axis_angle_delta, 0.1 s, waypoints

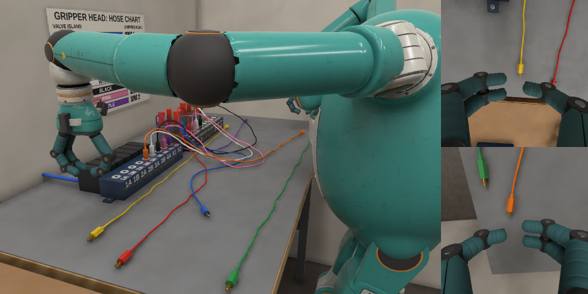R 239 -486 76, 1 0 -100, 100 -1 1, 19, tips 0 -19 129, 12 17 130, -12 18 130. L 533 393 125, 1 -2 -100, -100 -2 -1, 20, tips 0 19 130, 12 -18 131, -12 -18 131. Base. Camera 68 876 391, 34 -88 -32, -93 -36 -1

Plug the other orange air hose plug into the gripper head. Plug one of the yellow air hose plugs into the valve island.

right position: -0.1 -0.2 -0.1; rotation: 0.97 -0.26 0.01 0.2; gripper: 1.9; thumb: 0.0 0.0 0.0; index: 0.0 -0.1 0.0; middle: 0.0 0.0 0.0
left position: -0.1 -0.2 0.1; rotation: 0.99 -0.14 -0.06 0.2; gripper: 2.0; thumb: 0.0 0.0 0.0; index: 0.0 0.0 0.0; middle: 0.0 0.0 0.0
base: 0.0 0.0 0.0
